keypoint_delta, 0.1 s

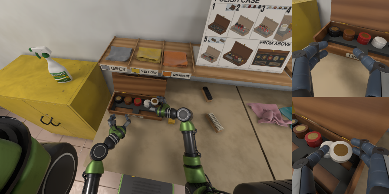R 60 640 440, -37 39 84, 88 -16 46, 49, tips 0 -33 146, 12 31 147, -12 34 147. L -158 641 325, -7 33 94, 100 -1 8, 56, tips 0 37 145, 12 -36 147, -12 -36 147. Base. Camera 1531, 0 80 60, 100 0 0

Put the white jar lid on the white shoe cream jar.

R469509513498500496488501496t500502499i500500500m500498500 L500500500496500500505500500t500499500i500500500m500500500
